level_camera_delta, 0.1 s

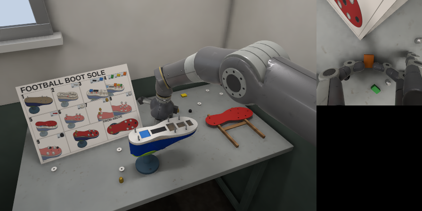R -10 647 712, -12 99 10, 28 -6 96, 19, tips 0 -24 158, 30 107 171, 0 18 160, -30 109 169. Base. Camera 656, -1 59 81, 100 2 0

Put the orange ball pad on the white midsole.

R500497499499500500485t500503499i500499500m500495497r500492505 B500500500
